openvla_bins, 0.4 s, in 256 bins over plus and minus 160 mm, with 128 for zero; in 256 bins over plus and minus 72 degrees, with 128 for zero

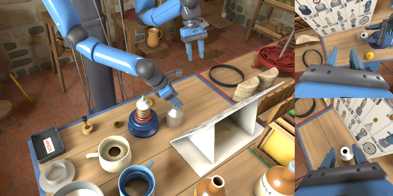R 127 5 898, 59 49 64, 20 68 -71, 53. L 203 -176 873, 20 87 45, -97 23 -1, 39. Base. Camera 776, 1 -72 -69

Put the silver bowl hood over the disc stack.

127 144 142 128 128 128 143 128 128 128 128 128 128 105 128 128 128
